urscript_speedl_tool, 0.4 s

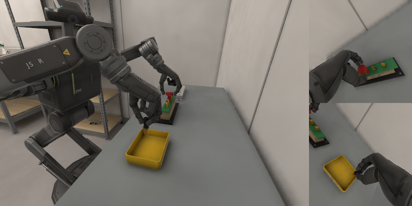R -25 207 357, -1 100 0, 100 1 7, 4, tips 15 37 124, 23 57 125, 6 55 126, -10 43 56, -22 42 51. L 75 239 677, 0 100 -1, -100 0 9, 41, tips 15 -19 124, 24 -75 125, 6 -75 125, -10 -40 66, -21 -39 60. Base. Camera 351, 0 40 92, 100 0 0

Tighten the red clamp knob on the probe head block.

speedl(in_tool([-0.001, 0.000, 0.000, 0.00, 0.00, 0.00]), a=5) # right
rq_move(255) # right
set_thumb([0.000, 0.000, 0.000]) # right
set_index([0.000, 0.000, 0.000]) # right
set_middle([0.000, 0.000, 0.000]) # right
set_ring([0.000, 0.000, 0.000]) # right
set_little([0.000, 0.000, 0.000]) # right
speedl(in_tool([0.003, 0.001, 0.003, 0.02, -0.01, -1.98]), a=5) # left
rq_move(145) # left
set_thumb([0.000, 0.000, 0.000]) # left
set_index([0.000, 0.000, 0.000]) # left
set_middle([0.000, 0.000, 0.000]) # left
set_ring([0.000, 0.000, 0.000]) # left
set_little([0.000, 0.000, 0.000]) # left
set_base([0.000, 0.000, 0.000])
